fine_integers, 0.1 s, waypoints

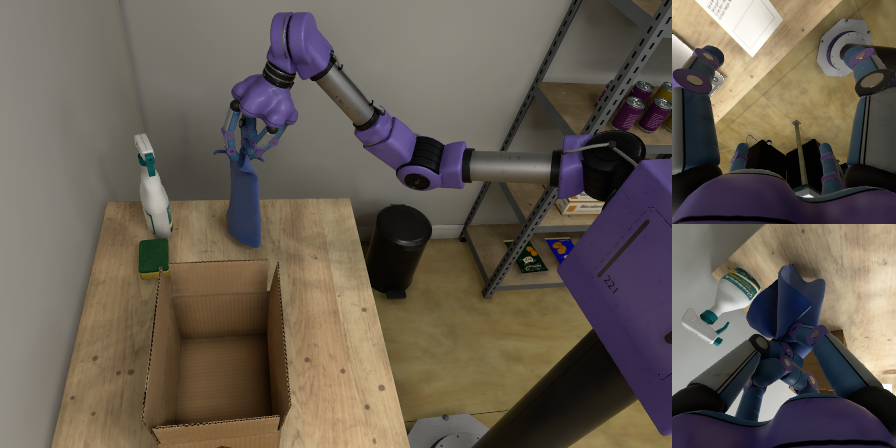R 719 -498 279, 37 9 -93, -23 97 0, 0, tips 0 23 143, 9 -1 177, 0 -24 101, -15 0 181. L 444 406 299, 0 0 -100, 0 -100 0, 195, tips 0 110 179, 110 0 179, 0 -110 179, -110 0 179. Camera 781 300 940, -24 -64 -73, -97 21 13
71889,-49819,27894,-3172,27398,642,0,0,2271,14329,854,-67,17713,-1,-2439,10118,-1538,40,18112,44405,40564,29863,-31415,0,-2,19540,0,10978,17881,10986,0,17877,2,-10986,17877,-10986,-5,17877

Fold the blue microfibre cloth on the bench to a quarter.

71925,-49800,27811,-3192,27471,589,114,0,2771,13429,492,-7,17582,-1,-2469,10966,-709,-31,17698,44411,40570,29867,-31412,-1,-6,19540,0,10979,17881,10987,0,17877,2,-10986,17877,-10987,-4,17877
